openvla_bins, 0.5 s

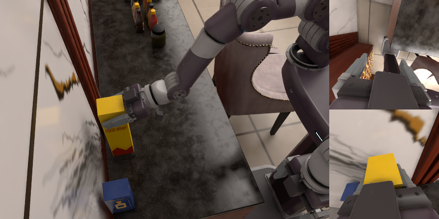R -170 14 776, -92 36 17, -22 -80 55, 64. L 283 195 585, 0 57 82, -22 -80 56, 94. Camera 914, 0 -57 -82

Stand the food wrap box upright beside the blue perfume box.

115 162 124 128 128 128 157 128 128 128 128 128 128 255
